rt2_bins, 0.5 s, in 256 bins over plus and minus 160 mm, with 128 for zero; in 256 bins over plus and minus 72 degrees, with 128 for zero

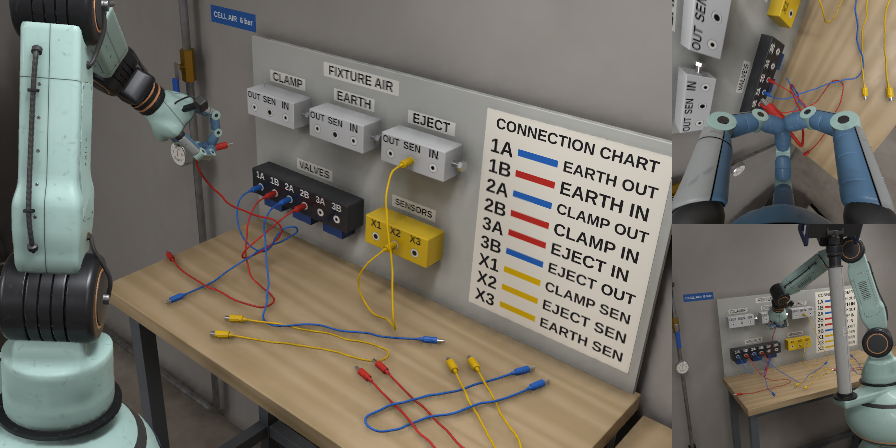R 432 247 334, 67 -19 -72, -71 13 -69, 1, tips 0 -8 130, 8 3 133, -9 3 133. Base. Camera -397 -860 880, 64 61 -46, 69 -72 0

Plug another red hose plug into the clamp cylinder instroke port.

0 223 162 119 127 128 143 255 128 128 128 128 128 128 128 128 128 128 128 128
